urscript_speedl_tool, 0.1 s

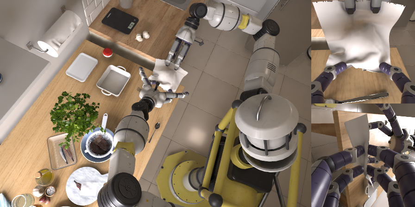R 239 1165 767, -33 65 -69, -29 -76 -58, 0, tips 29 -7 235, 29 17 236, -29 14 236, -29 -11 235. L 188 1244 670, 43 47 77, 87 0 -49, 202, tips 29 159 208, 29 -164 206, -29 -57 234, -29 57 234. Camera 1295, 10 91 39, 99 -11 0

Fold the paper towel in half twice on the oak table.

speedl(in_tool([0.000, 0.001, 0.001, 0.00, 0.00, 0.00]), a=5) # right
rq_move(255) # right
set_thumb([0.000, 0.000, 0.000]) # right
set_index([0.000, 0.000, 0.000]) # right
set_middle([0.000, 0.000, 0.000]) # right
set_ring([0.000, 0.000, 0.000]) # right
speedl(in_tool([-0.027, -0.004, 0.013, 0.00, 0.00, 0.00]), a=5) # left
rq_move(0) # left
set_thumb([0.000, 0.000, 0.000]) # left
set_index([0.000, 0.000, 0.000]) # left
set_middle([0.000, 0.000, 0.000]) # left
set_ring([0.000, 0.000, 0.000]) # left
